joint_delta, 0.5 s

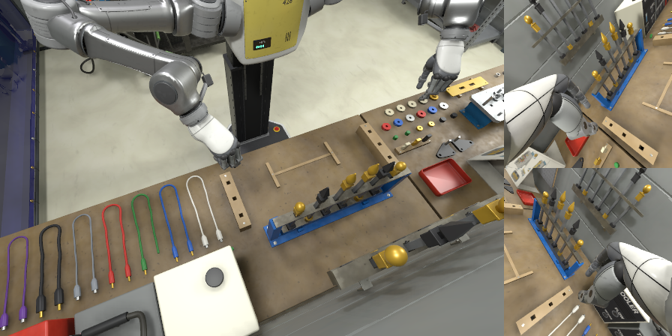R joints 89 100 -84 135 85 -47 33, 540 -325 1150, 0 1 -100, 88 47 1, 19, tips 14 26 134, 17 76 136, 7 47 80, -11 44 71. L joints 103 100 -100 135 85 -43 32, 539 328 1147, 0 0 -100, -88 47 0, 20, tips 14 -25 134, 17 -76 135, 7 -47 80, -11 -43 71. Torso joints 762. Base. Camera 879 -390 1727, -44 18 -88, 38 92 0

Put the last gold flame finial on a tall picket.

R497508500502503499488500t500500500i500500500m500500500r500500500 L500500500500500500500499t500500500i500501500m500500500r500500499 B500500500
